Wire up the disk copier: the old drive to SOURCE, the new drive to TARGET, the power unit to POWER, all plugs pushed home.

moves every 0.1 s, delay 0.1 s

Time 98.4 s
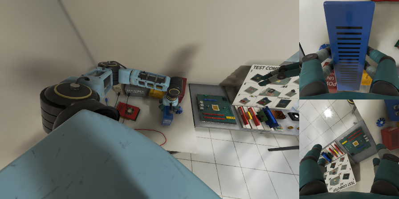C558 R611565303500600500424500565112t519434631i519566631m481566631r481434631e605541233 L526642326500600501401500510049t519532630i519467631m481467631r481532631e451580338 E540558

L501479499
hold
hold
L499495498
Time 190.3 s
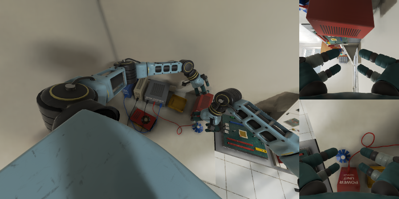C558 R566634293489597479411500546040t519472612i519528613m481528613r481472613e600572234 L583623345573564476531500595033t519525609i519475610m481475610r481525609e470578337 E540558

done
